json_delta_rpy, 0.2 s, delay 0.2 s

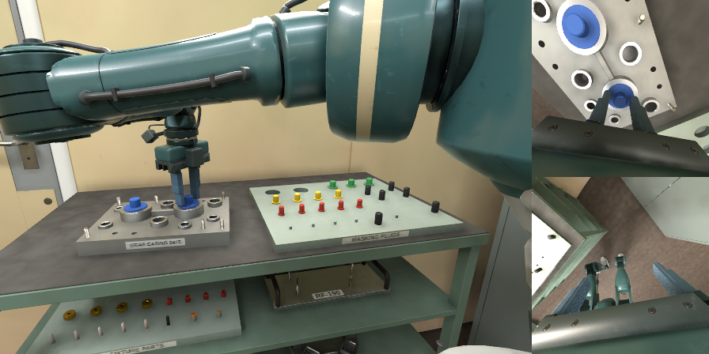R 341 -187 249, 0 0 -100, 0 -100 0, 110. L 222 580 71, 1 0 -100, 98 -21 1, 35. Base. Camera -270 210 292, 90 33 -29, 34 -94 -1

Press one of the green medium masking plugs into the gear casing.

{"left": {"position": {"x": 8.4, "y": -6.9, "z": 16.9}}}
